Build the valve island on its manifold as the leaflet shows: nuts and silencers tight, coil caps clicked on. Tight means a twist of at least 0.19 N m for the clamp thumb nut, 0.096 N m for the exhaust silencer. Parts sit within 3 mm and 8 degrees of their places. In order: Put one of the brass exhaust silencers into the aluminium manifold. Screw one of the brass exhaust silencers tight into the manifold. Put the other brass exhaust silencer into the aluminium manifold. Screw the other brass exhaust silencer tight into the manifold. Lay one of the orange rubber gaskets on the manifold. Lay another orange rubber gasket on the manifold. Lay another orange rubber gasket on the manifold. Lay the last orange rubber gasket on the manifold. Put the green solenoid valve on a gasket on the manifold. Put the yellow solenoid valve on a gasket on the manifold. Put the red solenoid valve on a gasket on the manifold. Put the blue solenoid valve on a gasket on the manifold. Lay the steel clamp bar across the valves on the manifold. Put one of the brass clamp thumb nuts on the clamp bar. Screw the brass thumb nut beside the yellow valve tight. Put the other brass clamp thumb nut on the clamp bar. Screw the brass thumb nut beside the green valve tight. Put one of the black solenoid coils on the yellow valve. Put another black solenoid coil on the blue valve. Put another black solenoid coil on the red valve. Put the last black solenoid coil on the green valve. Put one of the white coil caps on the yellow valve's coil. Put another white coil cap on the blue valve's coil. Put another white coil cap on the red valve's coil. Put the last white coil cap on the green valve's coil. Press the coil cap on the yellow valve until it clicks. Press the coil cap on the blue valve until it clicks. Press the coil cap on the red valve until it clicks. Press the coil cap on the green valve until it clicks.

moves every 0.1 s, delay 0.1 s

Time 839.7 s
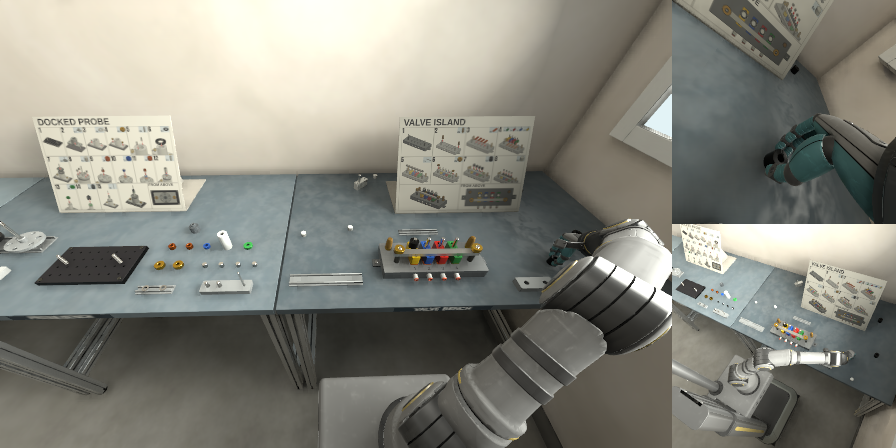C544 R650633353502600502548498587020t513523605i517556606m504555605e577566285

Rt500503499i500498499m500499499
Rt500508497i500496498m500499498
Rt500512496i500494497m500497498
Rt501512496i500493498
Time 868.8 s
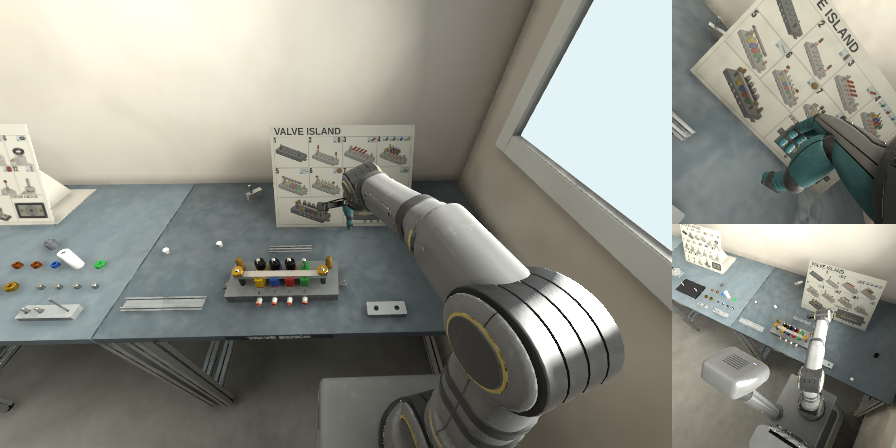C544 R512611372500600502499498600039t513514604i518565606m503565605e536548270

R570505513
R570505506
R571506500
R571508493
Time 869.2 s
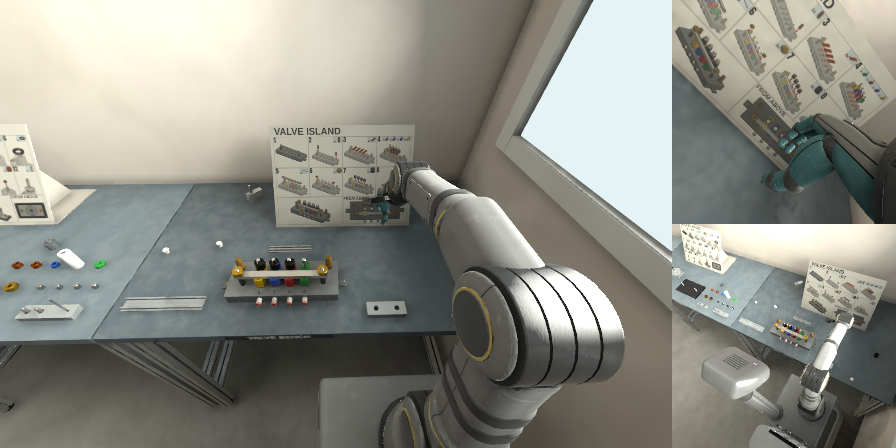C544 R535612377500600502499498600039t513514604i518565606m503565605e538549273

R570509488
R569510482
R567510479
R565511477
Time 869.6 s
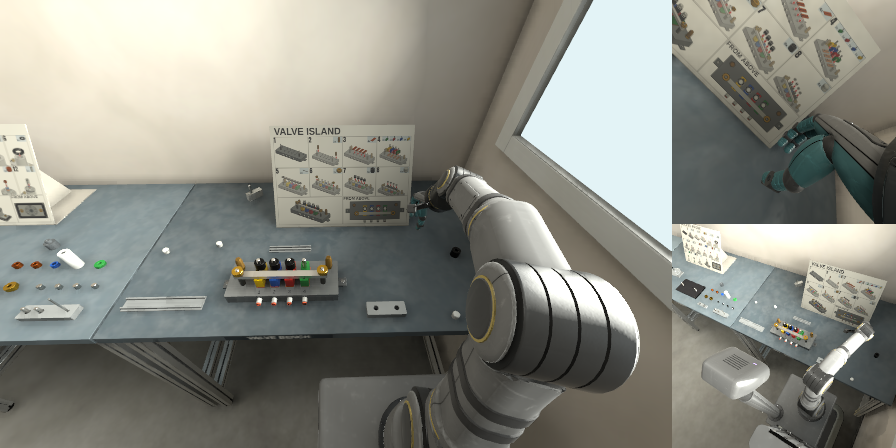C544 R559615373500600502499498600039t513514604i518565606m503565605e541549273

R560511476
R550511478
R538510481
R522507488
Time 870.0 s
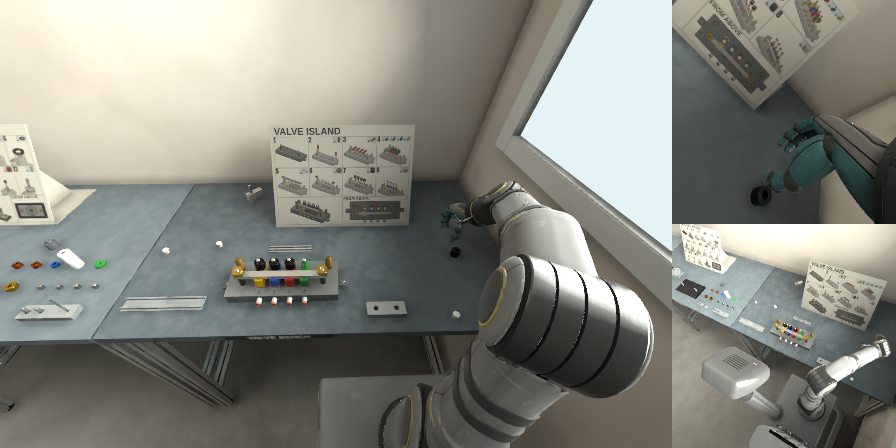C544 R579619365500600503499497600039t513514604i518565606m503565605e544549273

R511503494
hold
hold
hold
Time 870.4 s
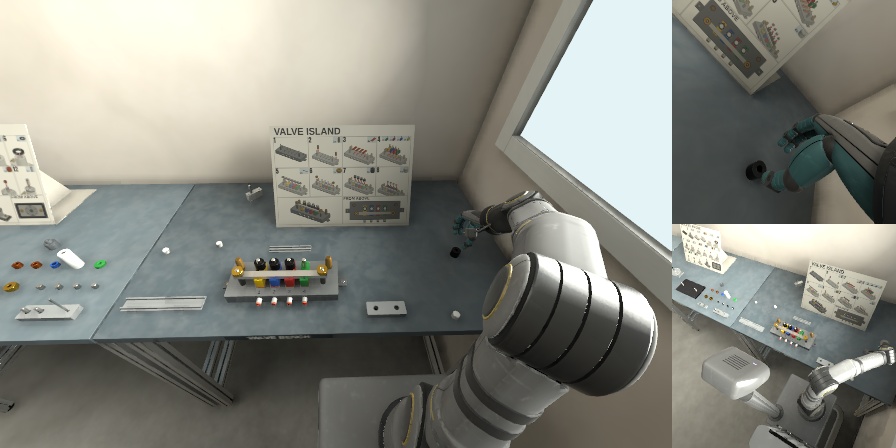C544 R585621362500600503499497600039t513514604i518565606m503565605e545549274

hold
hold
R499500501
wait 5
R501510499
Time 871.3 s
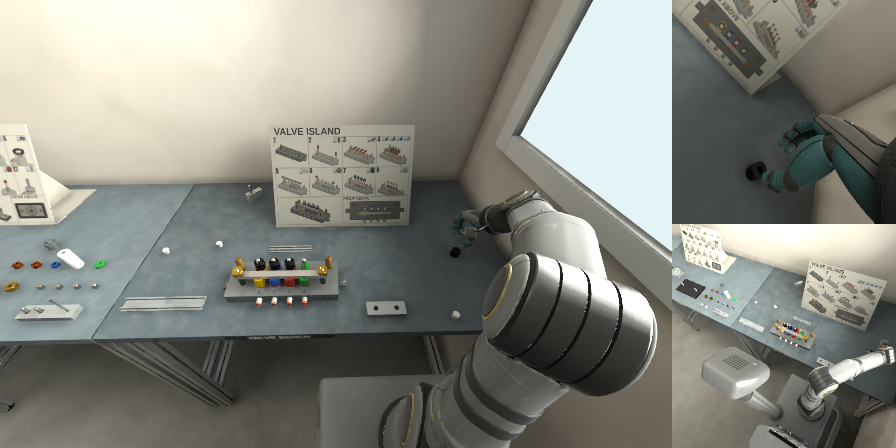C544 R584621362500600502499498600039t513514604i518565606m503565605e545549274

R503519498
R503524497
R502522498
R500518499
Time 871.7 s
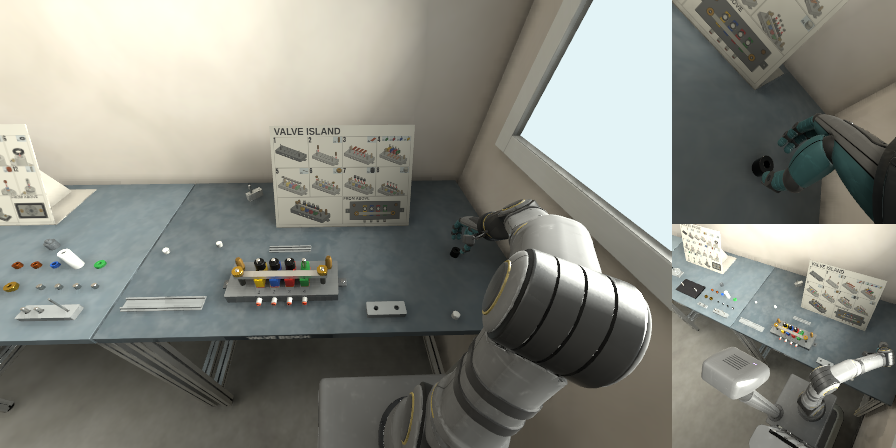C544 R585626361500600502499498600039t513514604i518565606m503565605e546550275

R500516500
R500512500
R500510500
hold
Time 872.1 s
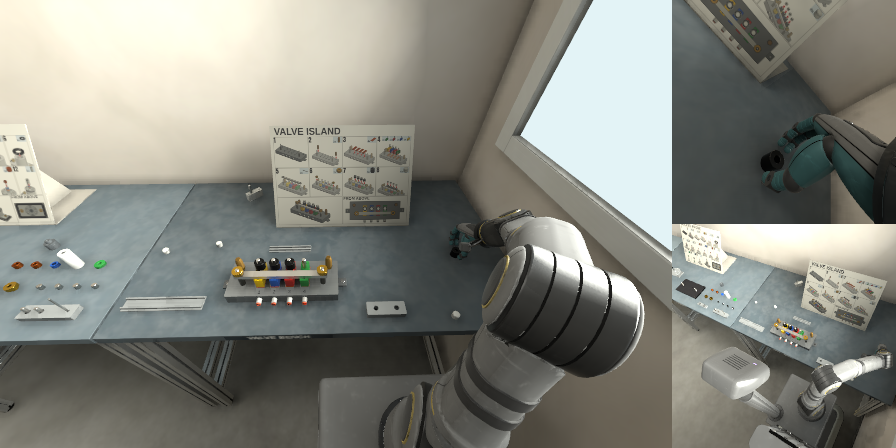C544 R585631361500600502499498600039t513514604i518565606m503565605e547550277

hold
hold
Rt500503500i500496500m500497500
Rt500505500i500494500m500495500
Rt500505500m500495500
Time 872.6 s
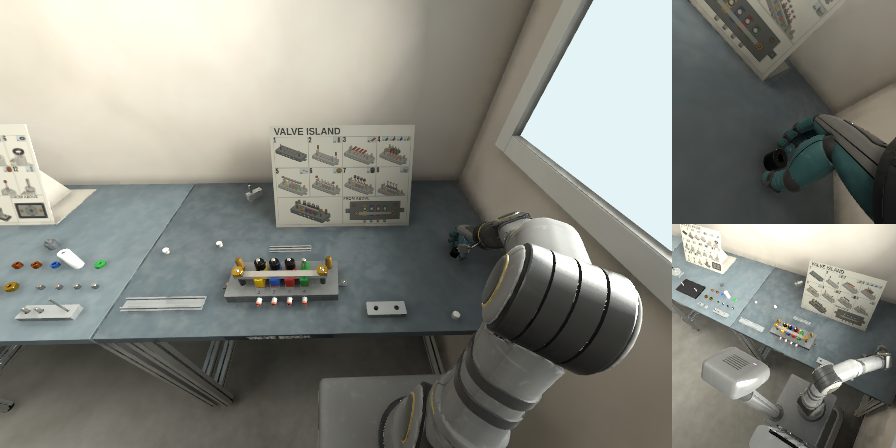C544 R585632361500600502499498600037t513515604i518564606m503564605e547550277

Rt500505500i500494500m500495500
Rt500504500i500494500m500495500
Rt500504500i500494500m500495500
Rt500504500i500494500m500495500
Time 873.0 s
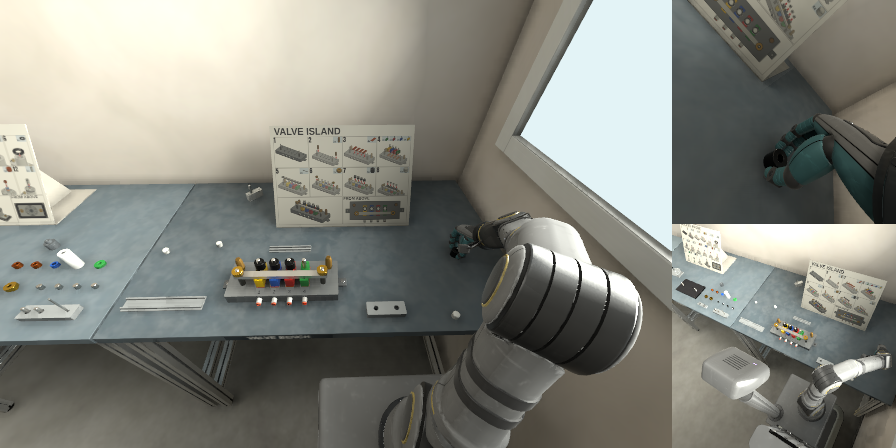C544 R585632361500600502499498600024t513520604i518556606m503558605e547550277

Rt500504500i500493500m500494500
Rt500504500i500493500m500494500
Rt500499500i500499499m500494500
Rt500505499i500496498m500499499
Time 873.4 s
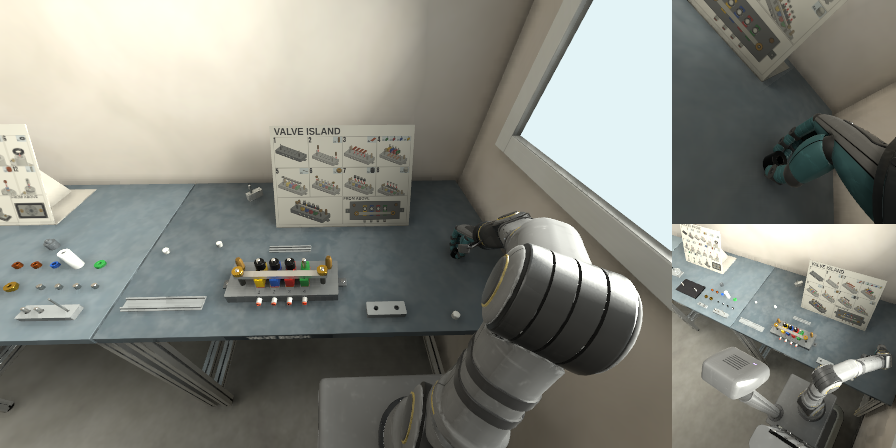C544 R585632361500600503499498600018t513521605i518551607m503552606e547550277

Rt501510497i500494497m500499498
Rt501513497
Rt500510498i500495499
Rt500508498
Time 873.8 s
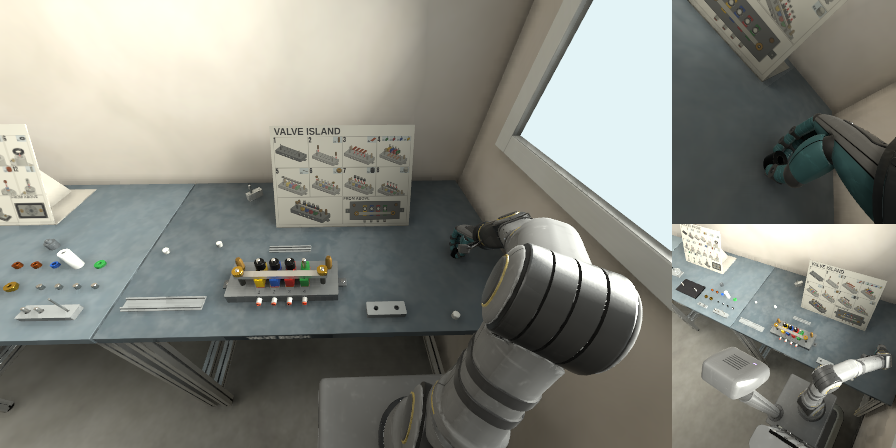C544 R585632361500600502499498600016t513523604i518551605m503553605e547550277

Rm500497499
Rt501508498i499494498
hold
hold
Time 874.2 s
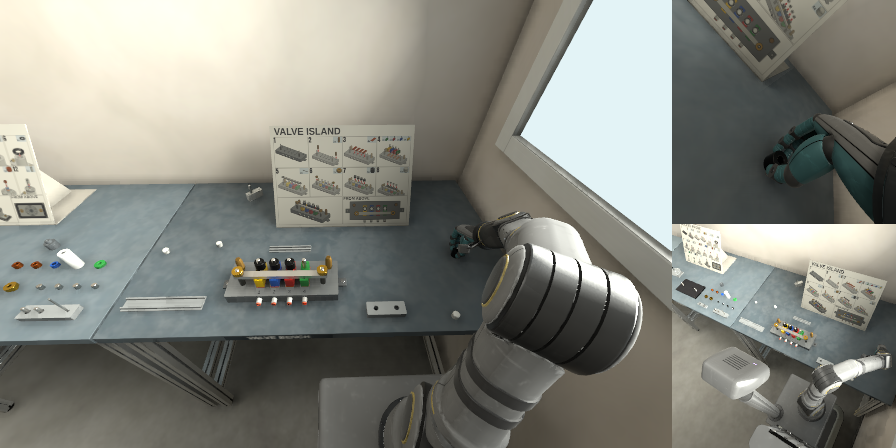C544 R585632361500600502499498600016t513523604i518551606m503553605e547550277

R498494501t501509498i499494498m501497499
R493488501
R484481502
R474477502t501510498i500493498
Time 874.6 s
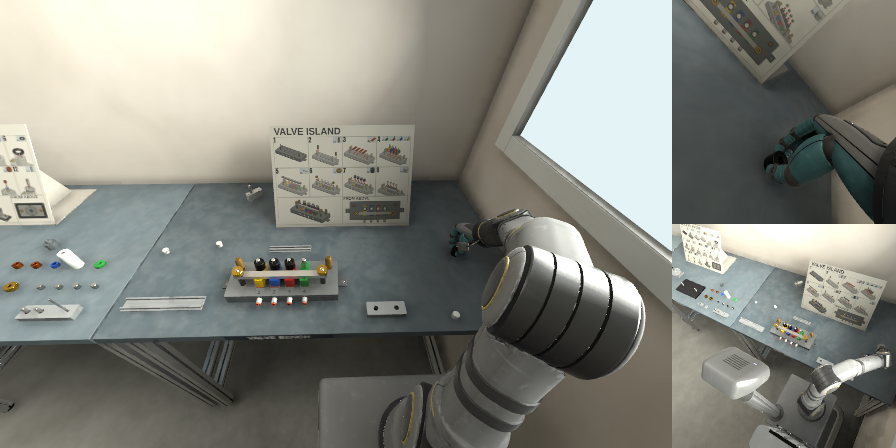C544 R583630361500600503499497600016t513523604i518551606m504553605e546550276

R462472502
R453469501
R445471500t501511497m500496499
R440477498
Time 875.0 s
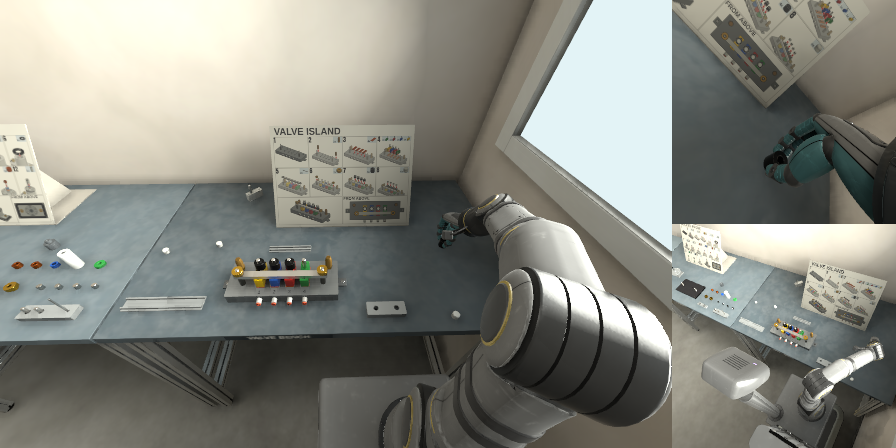C544 R568620362501600503499497600016t513523605i518551606m504553605e541548267

R437483497
R435487495i499492497
R435489493
R434490491
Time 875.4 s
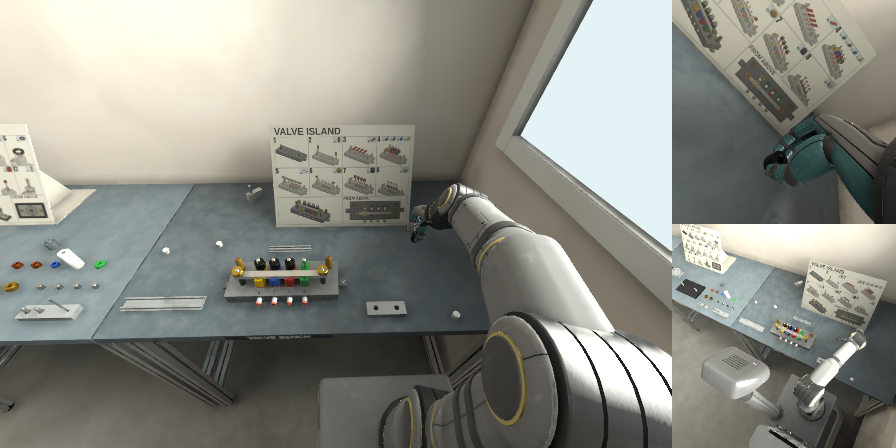C544 R550615361501600503499497600016t513523604i518551605m504553606e538548260

R435491489
R435491487
R436492486
R436493484
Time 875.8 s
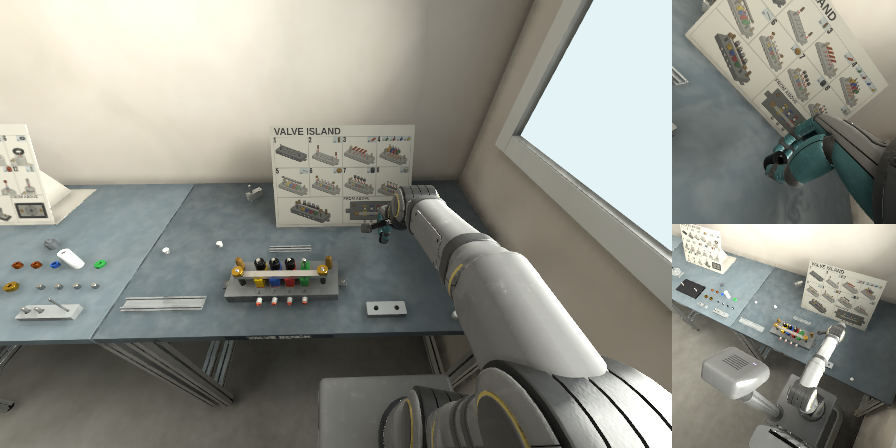C544 R528612357501600503499497600016t513523604i518550605m504552605e535548254

R435492483
R435492482
R436492480
R438493479
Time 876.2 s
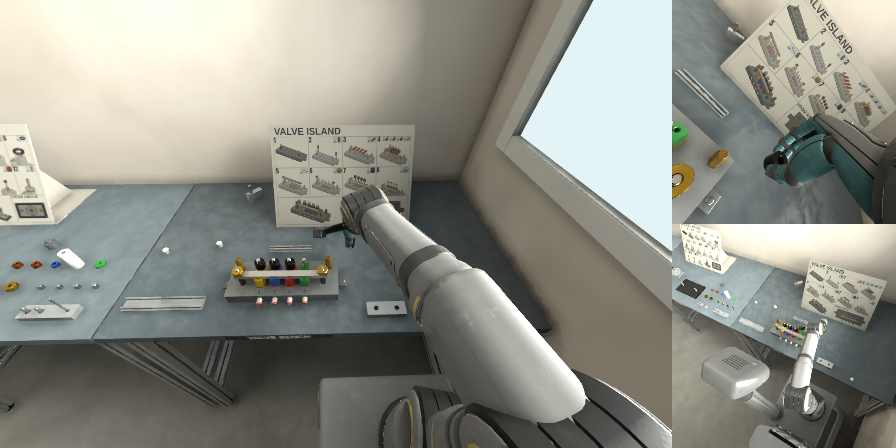C544 R506609351501600503499497600016t513523604i518550605m504552605e533549251

R443495479
R449497480
R460499483
R471501487t502511497i499494498m500496498
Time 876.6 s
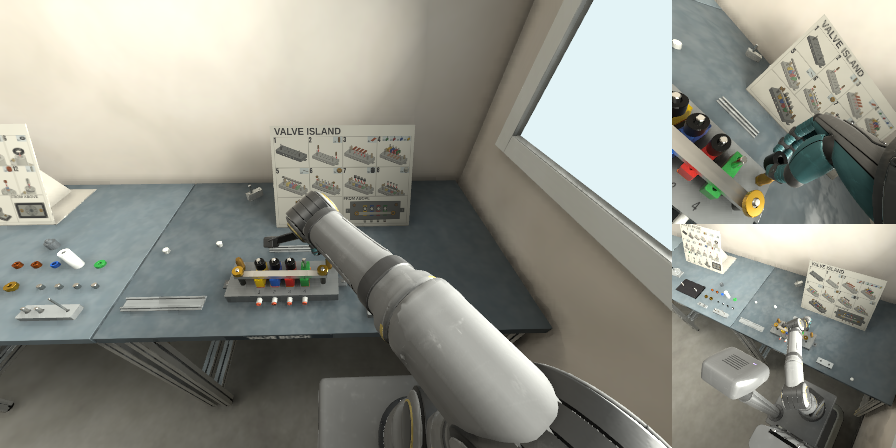C544 R487608344501600503499497600016t513523604i518550605m504552605e531549251

R484501493
hold
hold
hold
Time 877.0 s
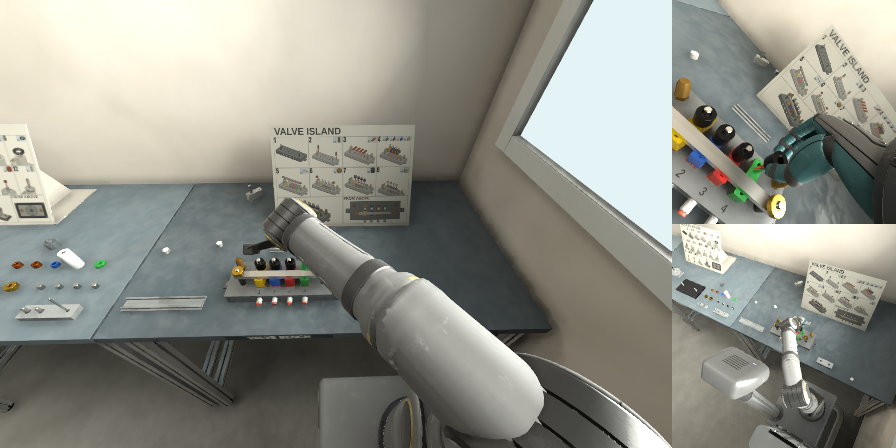C544 R481608342501600503499497600016t514523604i517551605m503552605e530549252

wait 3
R502500501
hold
Rt500511497i500493498m500497499
hold
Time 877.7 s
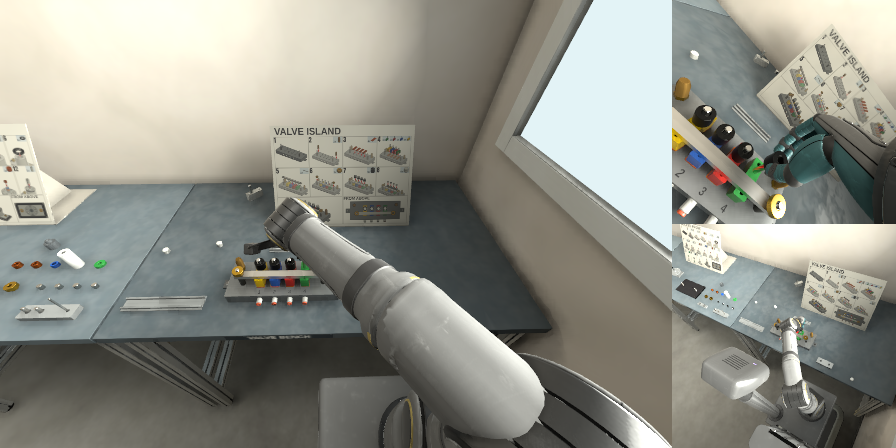C544 R481608342500600502499498600016t514523604i517551605m503552605e530549252

hold
hold
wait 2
R500500500
R499502500
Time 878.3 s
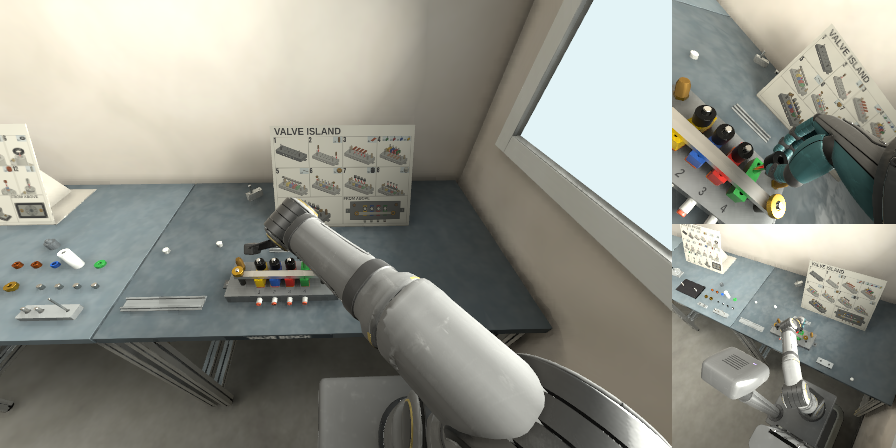C544 R481608342500600503499498600016t514523604i518551606m503552605e530549252

R499505500
R500509500
R501511500
R501512501
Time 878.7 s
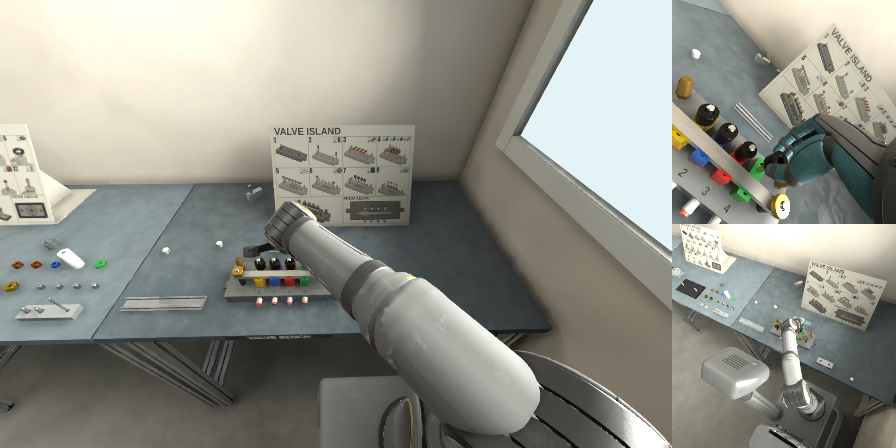C544 R480610342500600502499498600016t514523604i518551606m503552605e530549253

R501512501t499511497
R501512501
R501512500
R501511500
